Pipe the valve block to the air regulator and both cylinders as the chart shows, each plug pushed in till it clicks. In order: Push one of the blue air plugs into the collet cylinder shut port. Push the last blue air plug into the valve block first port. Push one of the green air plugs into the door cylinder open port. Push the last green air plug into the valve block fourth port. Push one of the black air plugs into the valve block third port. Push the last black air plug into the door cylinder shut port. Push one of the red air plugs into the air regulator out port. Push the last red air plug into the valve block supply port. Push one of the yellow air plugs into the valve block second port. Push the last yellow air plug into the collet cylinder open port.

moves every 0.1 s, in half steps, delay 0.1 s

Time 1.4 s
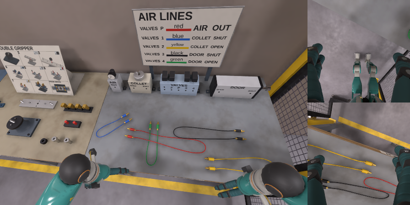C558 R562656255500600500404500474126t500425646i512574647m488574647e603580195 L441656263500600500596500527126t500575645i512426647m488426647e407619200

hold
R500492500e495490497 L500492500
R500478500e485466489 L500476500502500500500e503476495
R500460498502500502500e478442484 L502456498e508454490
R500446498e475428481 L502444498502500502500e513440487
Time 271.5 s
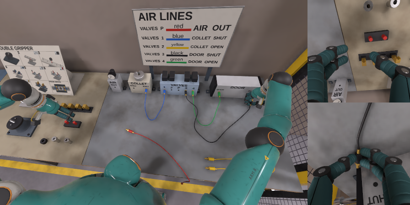C558 R618678352507598517412498547006t500487645i512511647m488509646e572615280 L385642326503600510405500530040t500529645i512472647m488472646e324585276

hold
hold
R503498498
R502492499
R501488502
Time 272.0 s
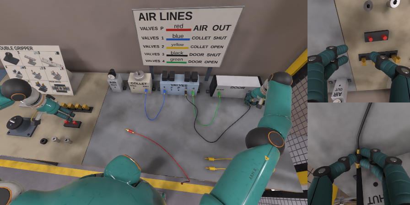C558 R618678351507598517412498547005t500488645i512509647m488509646e572614280 L386642326503600510405500530040t500529645i512472647m488472646e324585276

R501486502
R500486500i500499499m500500501
R500488500m500499500
R500492500t500499502i500499501m500499501
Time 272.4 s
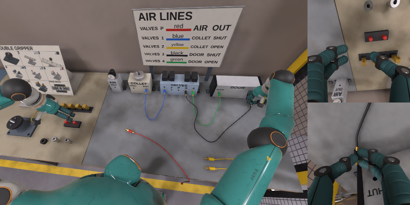C558 R618675351507598517412499547000t500491644i512506645m488507646e573613280 L386642326503599510405500530040t500529645i512472647m488472646e324585276

Rt500501502i500498502m500497501
hold
R500498500t500504500 L500498500
R500490500t500501499i500498499m500499499 L500494500502500499500
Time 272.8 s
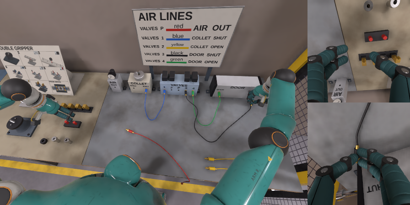C558 R618674351507598517412499547000t500491645i512504647m488505647e573613279 L386642326503599510405500530040t500529645i512472647m488472646e324585276

R500494500t500504498i500496498m500496498
R500504500t500507497i500494497m500494497e506504495 L500502500500500500500
R500510500e510508493 L500506500498500501500
Rt500502499i500499499m500498499e512508493
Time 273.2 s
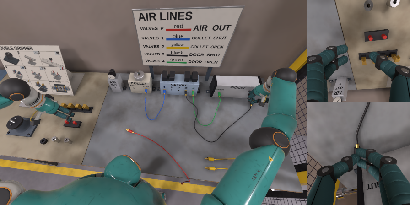C558 R618674351507598517412499547000t500494644i512502646m488503646e574613279 L386642326503599510404500530040t500529645i512472647m488472646e324585276

Rt500501500m500499500
Re513504490
hold
R500502500e515508491 Le500504503
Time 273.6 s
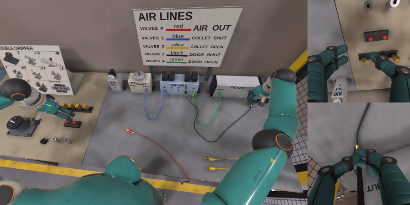C558 R618674352507598517412498547000t500493645i512503646m488503646e576614278 L386642326503599510404499530040t500529645i512472647m488472646e324585276

Re517506489
hold
Re514504492 Le500504500
hold
